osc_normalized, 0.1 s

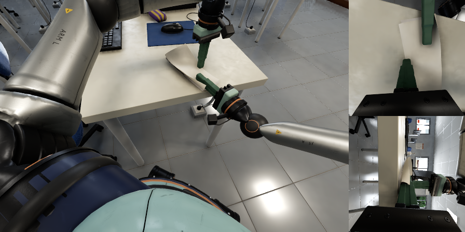R 475 144 756, 46 89 1, 6 -4 100, 0. L 547 172 754, 1 2 -100, -88 47 0, 0. Camera 101 35 1081, 49 27 -83, 49 -87 0

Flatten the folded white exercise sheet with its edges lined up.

[0.000, 0.000, 0.000, 0.000, 0.000, 0.000, 1.00, 0.010, 0.015, 0.033, 0.000, 0.000, 0.000, 0.99]
